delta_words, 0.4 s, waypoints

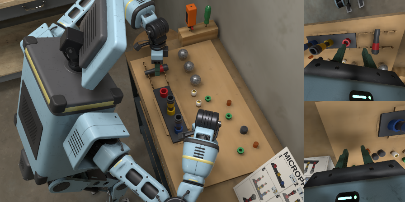R 120 1179 568, 0 100 0, -40 0 92, 39. L -48 1139 937, -4 99 -16, 2 16 99, 50. Base. Camera 1291, -5 83 56, 100 6 0

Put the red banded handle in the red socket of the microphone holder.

R right 0 L left 8 down 11 away 63 tipaway 2 ccw 8 tipleft 23 open 1 B500500500
